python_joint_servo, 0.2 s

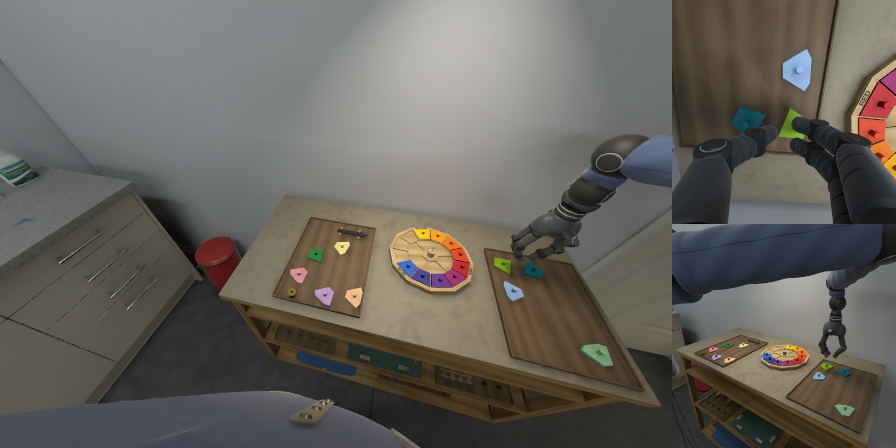R joints 107 50 -120 96 -72 10 38, 786 -411 108, -1 1 -100, -12 99 1, 17, tips 0 -20 176, 15 19 178, -15 19 178. Torso joints 708. Base. Camera 133 21 707, 67 25 -70, 35 -94 -1
arm.servo_j([1.875, 0.872, -2.094, 1.682, -1.262, 0.166, 0.662])
arm.gripper.move(0.017)
arm.move_thumb(0.000, -0.020, 0.176)
arm.move_index(0.015, 0.019, 0.178)
arm.move_middle(-0.015, 0.019, 0.178)
torso.move(0.708)
base.move(0.000, 0.000, 0.000)

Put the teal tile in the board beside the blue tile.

arm.servo_j([1.875, 0.889, -2.113, 1.614, -1.261, 0.175, 0.692])
torso.move(0.705)
